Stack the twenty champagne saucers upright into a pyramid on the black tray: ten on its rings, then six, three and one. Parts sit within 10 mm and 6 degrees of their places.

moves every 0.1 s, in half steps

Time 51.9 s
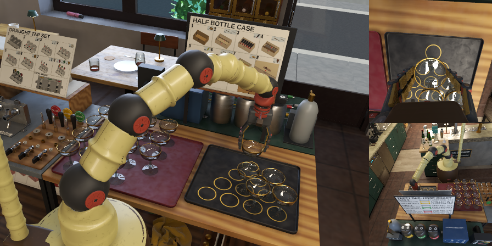C533 R586699521498600499598501478089e512589459

R561508447501514499500
R544508448501512499500
R530506457500510497500
R513502477500506497500
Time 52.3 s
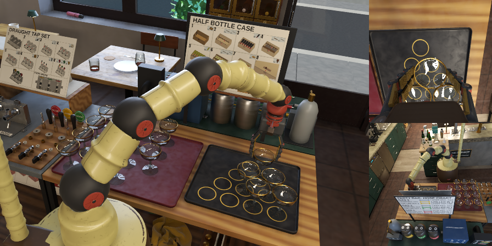C533 R597702511499600500595501469089e518592455

hold
R497494500
hold
hold
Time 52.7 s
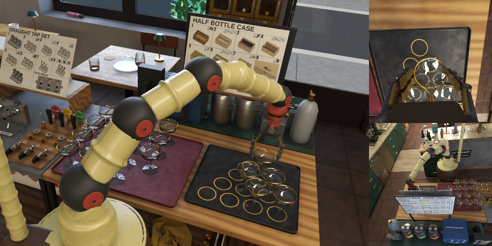C533 R598703511500600500595500469089e518592455

hold
R496492496
R494492497
R494492497
